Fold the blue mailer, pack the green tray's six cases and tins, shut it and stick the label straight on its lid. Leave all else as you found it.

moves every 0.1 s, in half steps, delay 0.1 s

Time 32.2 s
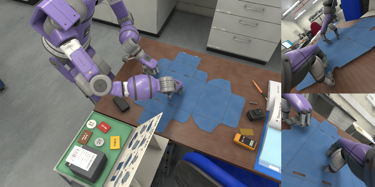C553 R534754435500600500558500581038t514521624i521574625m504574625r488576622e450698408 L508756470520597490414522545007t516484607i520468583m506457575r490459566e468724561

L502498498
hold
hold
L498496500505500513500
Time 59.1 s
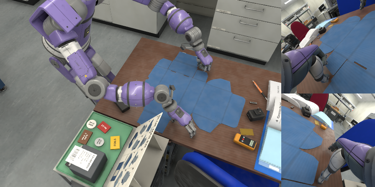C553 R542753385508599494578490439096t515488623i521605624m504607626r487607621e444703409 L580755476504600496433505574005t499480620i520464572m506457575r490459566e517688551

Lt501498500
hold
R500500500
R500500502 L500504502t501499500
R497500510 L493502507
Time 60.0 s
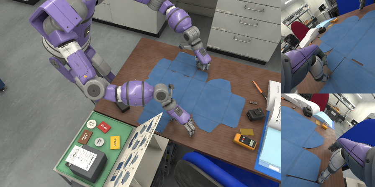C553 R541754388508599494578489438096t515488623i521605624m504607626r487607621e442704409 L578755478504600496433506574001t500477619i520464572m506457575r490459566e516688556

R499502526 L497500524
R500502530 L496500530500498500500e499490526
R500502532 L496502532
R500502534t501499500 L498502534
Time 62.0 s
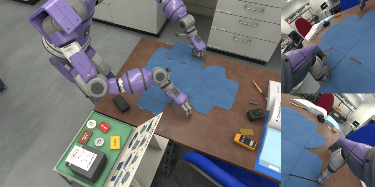C553 R541754414508600494579490440096t516487623i521605624m504607626r487607621e443710418 L575756505503600496431505573000t501474619i520464572m506457575r490459566e511683576

R500504532498498500500t501500500 L498500532
R500506534 L498500538500498500500
R500506538 L497500540
R499506540 L497500540
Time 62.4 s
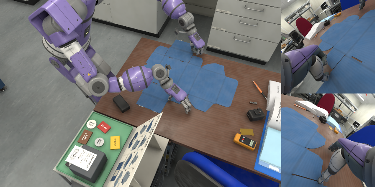C553 R541753419508599494580490441096t514488623i521605624m504607626r487607621e443711420 L575755511503600496431505572000t501475619i520464572m506457575r490459566e509681580

R499506540500500498500 L498500538
R502504538 L498502538500498500500
R500504536 L498502536
R500504536498498500500 L496504534
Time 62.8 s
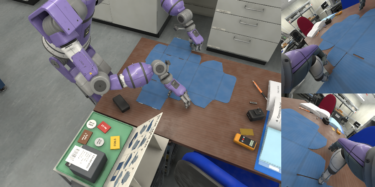C553 R541754427508600494580490441096t514487623i521605624m504607626r487607621e444712424 L574755519504600496431505572000t501475619i520464572m506457575r490459566e507679585

R500504538t504501501 L498504536
R502504538 L498504536
R500504536 L497504540500498500500
R500504538 L495504540
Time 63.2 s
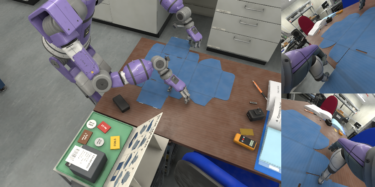C553 R541754436508600494581490442096t515488623i521605624m504607626r487607621e446714429 L574756527504600496430505571000t501475619i520464572m506457575r490459566e504677590

R498504538e505504513 L496504538
R498504538500498498500 L496504538
R500504536 L498504538500498500500
R500504538t502500500 L502500536
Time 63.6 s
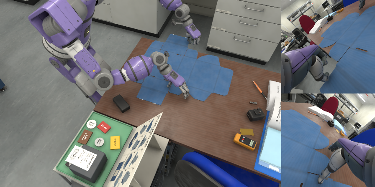C553 R541753442508599494581490443096t516488623i521605624m504607626r487607621e447714431 L572757534504600497430505571000t501476619i520464572m506457575r490459566e502675593

R500504534 L500502534
R500502532 L498502530
R501502522t502500500 L496502520
R500502516 L496502516
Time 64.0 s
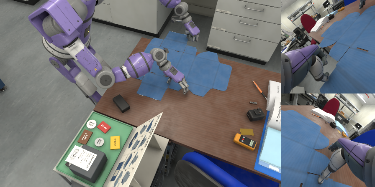C553 R541753449508599494582490443096t516488623i521605624m504607626r487607621e448715435 L572757541504600496429505570000t501476619i520464572m506457575r490459566e500674595

Rt502499500 Lt500499500
R500504504500498500500t501499500
hold
hold
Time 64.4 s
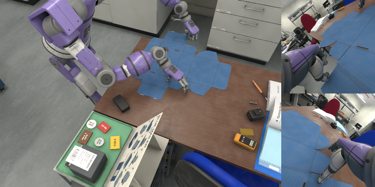C553 R541753452508599494582490443096t516488623i521605624m504607626r487607621e448715436 L572757543504600496429505570000t501475619i520464572m506457575r490459566e499674596

hold
Rt501499499
Le494512501
Le488522501
Rt502499500 Le484528500
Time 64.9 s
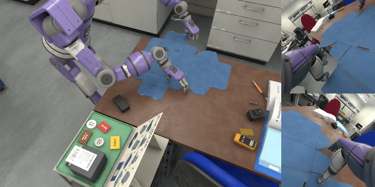C553 R541753452508600495582490444096t516488623i521605624m504607626r487607621e448715436 L572757543504600496429505570000t501475619i520464572m506457575r490459566e499674596

Le484528500
Rt502499500 L500502500e484530498
Rt501499500 Le482532498
Rt501500500 Le480534496
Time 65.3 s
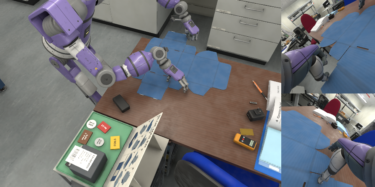C553 R541753452508600495582490444096t516487623i521605624m504607626r487607621e448715436 L572757543504600496429505570000t501475619i520464572m506457575r490459566e495682596

Le481538492
Rt500501500 Le479540489
Le480542486
L500496500t505499498i501495514e480540486
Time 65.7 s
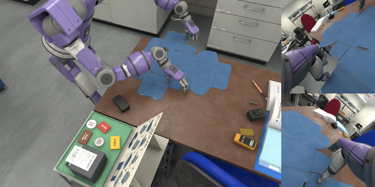C553 R541753452508600495582490444096t516488623i521605624m504607626r487607621e448714436 L572757543504600496429505570000t501475619i520464572m506457575r490459566e491690594

Rt500502500 L502472502t512503493i499471533
L499448506500498500500t514508488i497461533
L478452516495496493500t509509490i497469519
R500502498t500504501 L451474522491494489500t505506494i496481506
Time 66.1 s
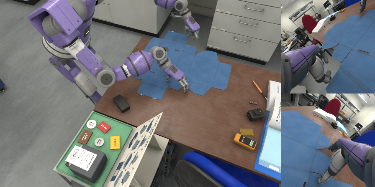C553 R541753452508600495582490444096t516488622i521605624m504607626r487607621e448714436 L572750544505600496428506570018t513478611i519435605m506457575r490459566e489690595

L433492522489494489500t502502498e439462557
Rt501505501 L430496516491496493500
L426500515491498493500
Rt501506502 L427498518493498493500
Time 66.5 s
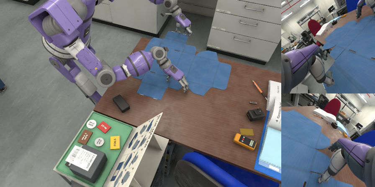C553 R541753452508600495582491444096t516489623i521605624m504607626r487607621e448715436 L559748548512599490427516566027t516482607i516424608m506457575r490459566e478682606

Rt501506502 L429500518493496493500
Rt501505501 L431502518493496495500
Rt501503500 L429502518493496493500
Rt501502500 L425502517493494491500
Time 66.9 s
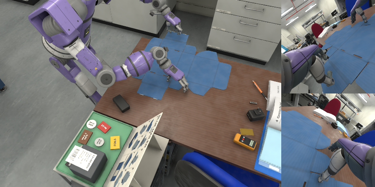C553 R541753452508600495582491444096t516490623i521605624m504607626r487607621e448715436 L544748552518597485426523563027t516482607i516424608m506457575r490459566e463680612

Rt501502500 L426504513493492491500
Rt501502500 L430508510493494491500
L431510508493494491500
L431510508493492493500
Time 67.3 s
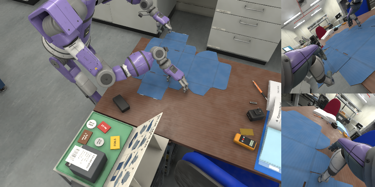C553 R541753452508600495582491444096t516490623i521605624m504607626r487607621e448715436 L527749555526594481425533558027t516482607i516424608m506457575r490459566e440679613

L429512504491492491500
L432518498491492489500
L449538492
L467552488498498498500
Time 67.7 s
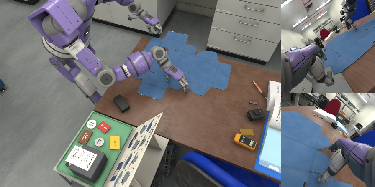C553 R541753452508600495582491444096t516490622i521605624m504607626r487607621e448715436 L515751555533592477425540552027t516482607i516424608m506457575r490459566e432675613

L485540490
hold
hold
Rt500503501
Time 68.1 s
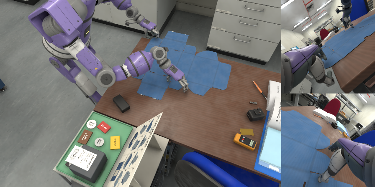C553 R541753452508600495582491444096t516490622i521605624m504607626r487607621e448715436 L512758553534591477425541552027t516482607i516424608m506457575r490459566e431678611

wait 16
Rt499503501
hold
hold
Rt499503500
hold
hold
hold
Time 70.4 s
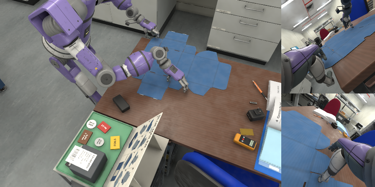C553 R541753452508600495582491444096t516491623i521605624m504607626r487607621e448715436 L512758553534591477425541552027t516482607i516424608m506457575r490459566e431678612

hold
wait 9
L506508499495496493500
L513516495491494487500
L519514494493494489500e526516499
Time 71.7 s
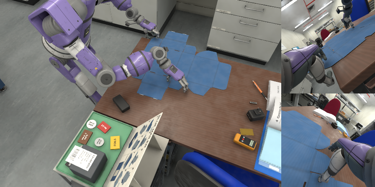C553 R541753452508600495582491444096t516490622i521605624m504607626r487607621e448715436 L513759553537590476425544549027t516482607i516424608m506457575r490459566e432678612

L521508490497498494500
Rt499503501 L521504490
L521502490
L521500490
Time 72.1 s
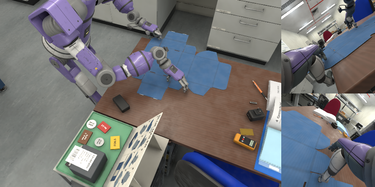C553 R541753452508600495582491444096t516490623i521605624m504607626r487607621e448715436 L518760551541588474426548547027t516482607i516424608m506457575r490459566e437682611

L521500490
hold
L504500496
L500500500
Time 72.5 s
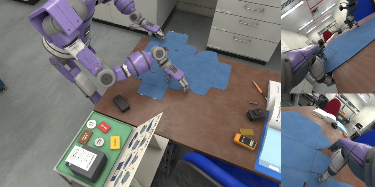C553 R541753452508600495582491444096t516490623i521605624m504607626r487607621e448715436 L521760550541588474426548547027t516482607i516424608m506457575r490459566e437685610

hold
hold
L500492500
L500484500
L500480500
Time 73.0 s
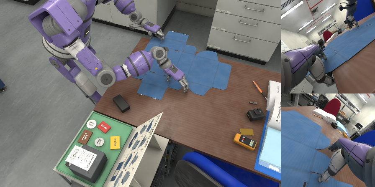C553 R541753452508600495582491444096t516490623i521605624m504607626r487607621e448715436 L521760550541588474426548547027t516482607i516424608m506457575r490459566e437685610

L500480500
L500478498
L500480498
L500486498t499500500
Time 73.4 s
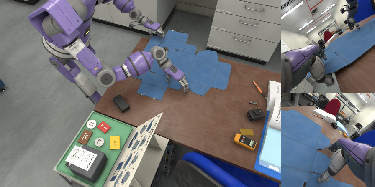C553 R541753452508600495582491444096t516490623i521605624m504607626r487607621e448715436 L521755550541588474426548547027t516482607i516424608m506457575r490459566e432684609

Lt499500499
hold
hold
hold
Lt500501500
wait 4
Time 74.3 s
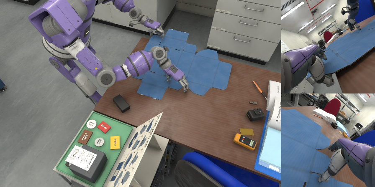C553 R541753452508600495582491444096t516490623i521605624m504607626r487607621e448715436 L521754550541588474426548547028t516483607i516424608m506457575r490459566e431684609

hold
Lt501500500
hold
hold
hold
Rt498503501
hold
Rt498503500
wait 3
Lt500499500
Lt499499500
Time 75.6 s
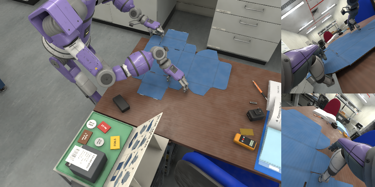C553 R541753452508600495582491444096t515491622i521605624m504607626r487607621e448715436 L521754550541588474426548547028t516483607i516424608m506457575r490459566e432684609

Rt499502501
Lt499499499
hold
Lt500500499
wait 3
Lt500501500
L498500496500498502500
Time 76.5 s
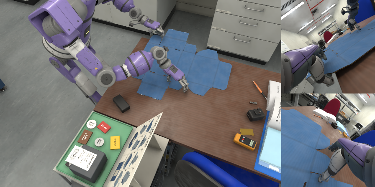C553 R541753452508600495582491444096t515491623i521605624m504607626r487607621e448715436 L521754549541588474426548547027t516482606i516424608m506457575r490459566e432684609

L493496487503498506500
Rt500502500 L486494478507498511500
L480496478507498511500
Rt500502500 L478500479505496509500
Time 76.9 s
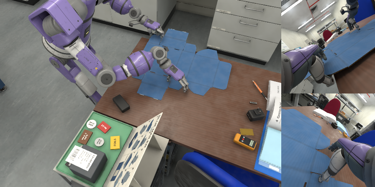C553 R541753452508600495582491444096t515491623i521605624m504607626r487607621e448715436 L519753547537590476424544547028t516482606i516424608m506457575r490459566e421694599

L480502478503496506500
L483500472502496504500
L485500470t501500500
Rt501502501 L485502470
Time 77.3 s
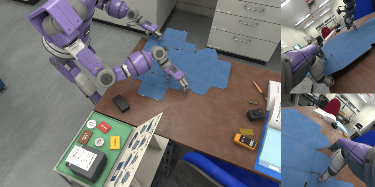C553 R541753452508600495582491444096t514491623i521605624m504607626r487607621e448715436 L515753543534592480421539547028t515483606i516424608m506457575r490459566e412701588

L487500470
Rt501502501 L489500473e490508481
L491500473e495504489
Rt502502500 L491500471t501500500e497502494
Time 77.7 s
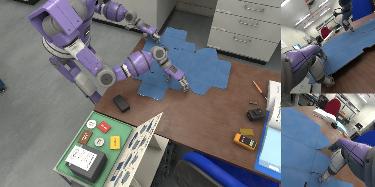C553 R541753452508600495582491444096t515491623i521605624m504607626r487607621e448715436 L512754537534592480421539546028t516483606i516424608m506457575r490459566e409704582

L492500469e497504490
L493500471
L498500482500500500500e499506492
Rt504498500
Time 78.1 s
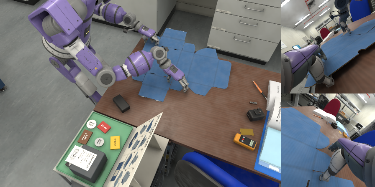C553 R541753451508600495582490444096t514495623i521605624m504607626r487607621e448714436 L510754531534592480421539547028t515483607i516424608m506457575r490459566e408704580

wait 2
Rt505497500
Lt503499500
hold
Rt505498500
Lt502498499
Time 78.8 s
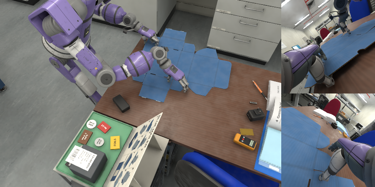C553 R541753451508600495582490444096t516494624i521605624m504607626r487607621e448714436 L510754530534592480421539547028t516483607i516424608m506457575r490459566e409704580

L500500496
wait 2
R498486502498498500500
R498466504498494500500
R498464504500484500500t500498500
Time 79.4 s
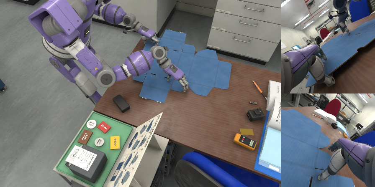C553 R541750452508600494583490446096t520493624i521605624m504607626r487607621e448714435 L510754530534592480421539547027t518482606i516424608m506457575r490459566e408704580

R495478507500474500500t497496500
R492488513500468502500t496496500 Lt499500500
R489492521500466502500t497497500
R487492527502466502500e493494473
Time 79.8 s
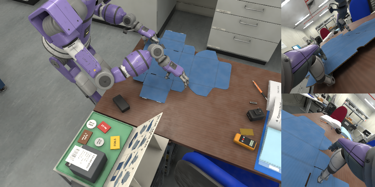C553 R540746455508600496593491464096t516488623i521605624m504607626r487607621e447714430 L510754530534592480421539547027t517482606i516424608m506457575r490459566e408705580

R485494528502466504500t499499500 Lt499501500
R486494531502466504500
R484496536502466504500 Lt499501500
R484496536502466502500
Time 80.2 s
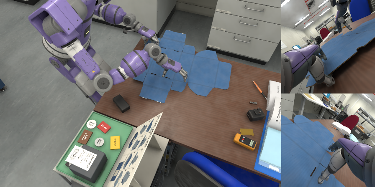C553 R536745461506600498599494488096t515488623i521605624m504607626r487607621e446713426 L510754530534592480421539547028t516482606i516424608m506457575r490459566e408705579

R484496534502466502500
R486498535502466502500
R486498533502466504500
R489500529500468502500
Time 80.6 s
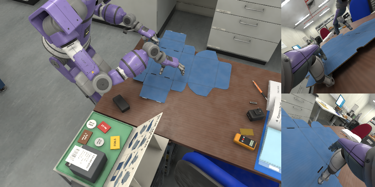C553 R533745468505600500599495510096t515488623i521605624m504607626r487607621e445712424 L510754530534592480421539547028t516483606i516424608m506457575r490459566e408705579

R491500527500468502500
R493500527502466502500
R493500525500466502500
R493500525500468500500
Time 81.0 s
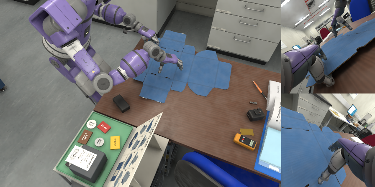C553 R531745474503600501593497536096t515488623i521605624m504607626r487607621e447709422 L510754530534592480421539547028t516483606i516424608m506457575r490459566e408704579

R493500523500468500500
R495500524502466500500
R495504524500466502500
R495504524500466502500
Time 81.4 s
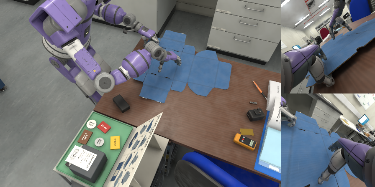C553 R530745479503600501584497555096t515488623i521605624m504607626r487607621e449707421 L510754530534592480421539547028t516483606i516424608m506457575r490459566e408704579

R497504526500466500500
R499504524500466500500
R499506524500468500500
R499508522502468500500
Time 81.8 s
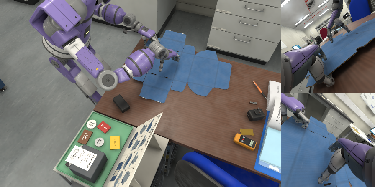C553 R530746484502600501568498573096t515488623i521605624m504607626r487607621e453705422 L510754530534592480421539547028t516483606i516424608m506457575r490459566e408705579

R498508520502470502500e521484507
R499504512500480502500
R502500502500492500500
hold
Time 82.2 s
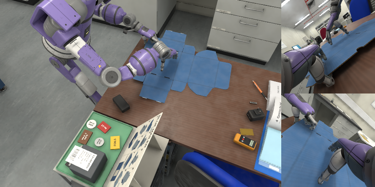C553 R529747487501600502554498584096t515488623i521605624m504607626r487607621e457702423 L510754530534592480421539547028t516483606i516424608m506457575r490459566e408704579

hold
hold
R500508502
R500518502500498500500
R500522502
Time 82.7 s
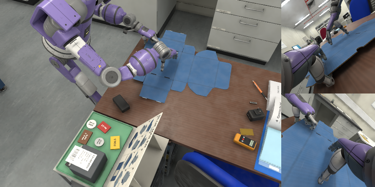C553 R530748487501600502554497584096t515488623i521605624m504607626r487607621e457702423 L510754530534592480421539547028t516483606i516424608m506457575r490459566e408704579

R500520500500498500500
R500520500500498500500
R500520500500496500500
R500520500
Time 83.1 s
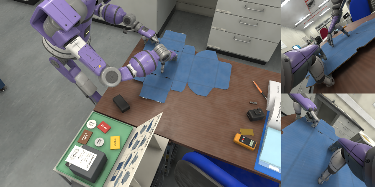C553 R530752487501600502552497585096t515487623i521605624m504607626r487607621e457703425 L510754530534592480421539547028t516483606i516424608m506457575r490459566e408704579

R500518500 Lt500499500
R500516500 Lt500499500
Rt499502501
Rt499503501m500501500 Lt500499499
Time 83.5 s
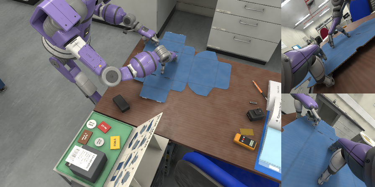C553 R530754488502600502551497586096t516486622i521605624m504605625r487607621e457704425 L510754530534592480421539547028t516483607i516424608m506457575r490459566e408704580

hold
R498510498t499504501m500502499
R498500498
R500490498500498500500t499505502
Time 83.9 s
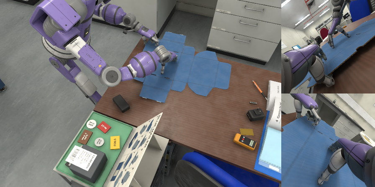C553 R530754488502600502552497586096t516486622i521605624m504605625r487607621e457704425 L510754530534592480421539547028t516483607i516424608m506457575r490459566e408704580

R500482500500496500500m500501500 Lt500499499
R496478502500494500500 Lt500499499
R488482503500488500500t499500500m500500501
R479490506500482500500t500498499m500499501
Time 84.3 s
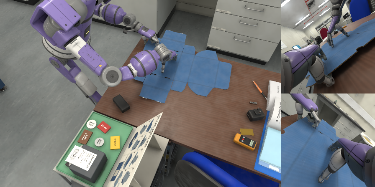C553 R529751488501600502549498587096t515491624i521605624m504607625r487607621e457703425 L510754530534592480421539547027t516482606i516424608m506457575r490459566e408704580

R473494507500480500500t500497499
R475496507500482500500
R481504506500484500500
R487512505500488502500
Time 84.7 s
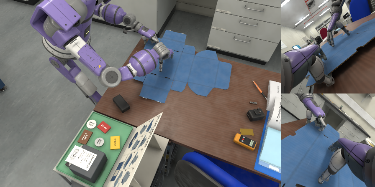C553 R524749489501600502537498593096t515488623i521605624m504606626r487607621e457702423 L510754530534592480421539547027t516482606i516424608m506457575r490459566e408704580

R494520501500492502500 Lt500501500
R498526500
R500528500
R500528500
